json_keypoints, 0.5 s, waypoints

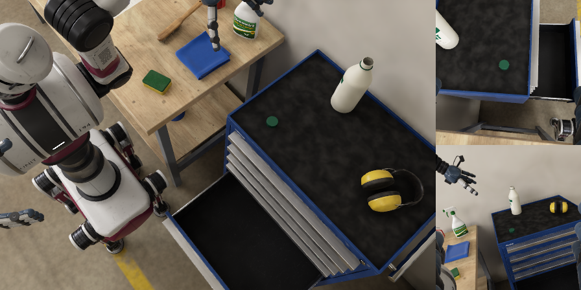R 360 -74 1434, 19 98 -7, 97 -20 -12, 126, tips 0 -75 145, 23 74 147, 0 74 147, -23 74 147. L 284 534 1343, 65 11 -76, 2 -99 -13, 126, tips 0 76 145, 23 -102 130, 0 -74 147, -23 -102 130. Camera 751 72 2048, -31 27 -91, 64 77 1
{"right": {"points": [337.4, -191.4, 1442.2, 289.1, -59.5, 1442.7, 431.2, -88.3, 1425.2], "thumb": [0.0, -75.3, 145.1], "index": [23.0, 73.6, 146.8], "middle": [0.0, 73.6, 146.8], "ring": [-23.0, 73.6, 146.8]}, "left": {"points": [206.6, 520.7, 1433.6, 285.4, 461.4, 1333.5, 282.8, 606.3, 1352.3], "thumb": [0.0, 75.6, 145.0], "index": [23.0, -102.2, 129.6], "middle": [0.0, -74.1, 146.5], "ring": [-23.0, -102.2, 129.6]}}

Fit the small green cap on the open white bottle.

{"right": {"points": [337.8, -190.9, 1442.2, 289.4, -59.0, 1442.7, 431.6, -87.8, 1425.1]}, "left": {"points": [313.3, 569.6, 1325.9, 420.5, 537.6, 1241.0, 379.7, 676.2, 1262.9], "thumb": [0.0, 75.8, 144.9], "index": [23.0, -102.7, 129.4], "ring": [-23.0, -102.7, 129.4]}}
